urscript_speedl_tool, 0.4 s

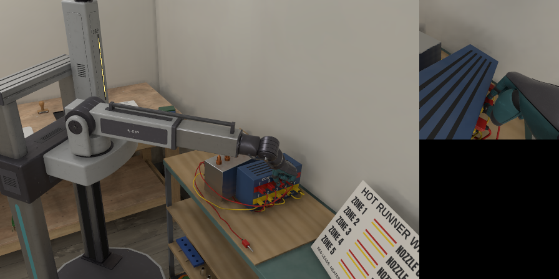R 280 913 1318, -11 99 10, 88 5 47, 0, tips 13 43 119, 15 67 123, 7 32 70, -8 29 64, -17 31 56. Base. Camera 1884, 1 48 88, 100 -1 0

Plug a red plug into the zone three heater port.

speedl(in_tool([0.003, 0.000, 0.001, 0.00, 0.00, 0.00]), a=5)
rq_move(255)
set_thumb([0.000, 0.000, 0.000])
set_index([0.000, 0.000, 0.000])
set_middle([0.000, 0.000, 0.000])
set_ring([0.000, 0.000, 0.000])
set_little([0.000, 0.000, 0.000])
set_base([0.000, 0.000, 0.000])
